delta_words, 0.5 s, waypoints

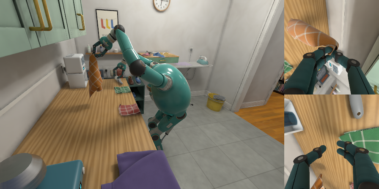R -249 417 1251, -50 86 -11, 86 50 4, 27, tips 0 -23 145, 12 21 147, -12 21 147. L -325 152 930, -76 64 5, -64 -76 -3, 0, tips 0 6 147, 12 -6 147, -12 -4 148. Base. Camera 1433, 1 44 90, 100 -3 0

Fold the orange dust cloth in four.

R open 1t500499501i500500500m500500500 L right 0t500477488i500517492m500518490 B500500500
